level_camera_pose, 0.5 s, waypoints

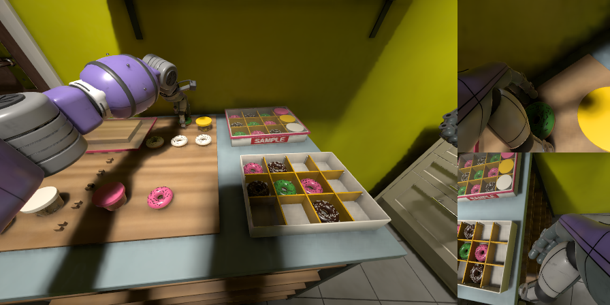R 420 143 220, -65 61 -46, -2 59 81, 39, tips 15 20 124, 21 74 125, 4 74 125, -12 75 122. L -175 296 551, 0 100 0, 8 0 -100, 69, tips 15 -5 124, 23 -89 125, 6 -89 126, -10 -40 66. Base. Camera 324, 0 65 76, 100 0 0
R605536305435561454498559581039t500500500i500500500m500500500r500500500 L456574388500600500508500400069t500500500i500500500m500500500r500500500 B500500500

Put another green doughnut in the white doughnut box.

L456574388500600500508500400055t501492500i500509500m500509500
